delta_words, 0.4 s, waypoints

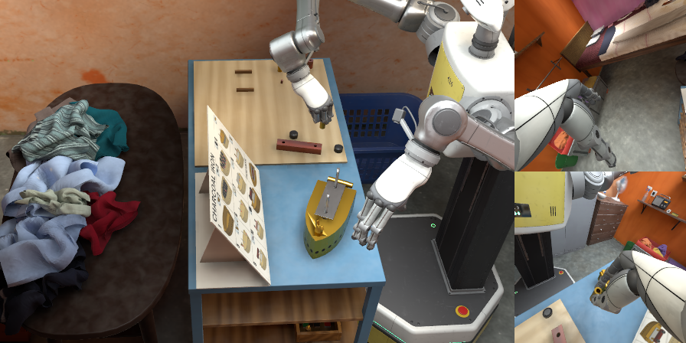R 228 1232 1447, 21 96 16, 54 2 -84, 2, tips 16 37 134, 19 62 136, 7 48 68, -11 47 61. L 271 979 854, 0 100 0, 72 0 70, 104, tips 9 10 133, 25 -112 135, 7 -113 135, -11 -113 131. Base. Camera 1446, 2 71 71, 100 -3 0

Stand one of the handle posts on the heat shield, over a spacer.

R right 35 near 156 ccw 4 close 2t507520493i502480492m500500500r500500500 L right 0 B500500500
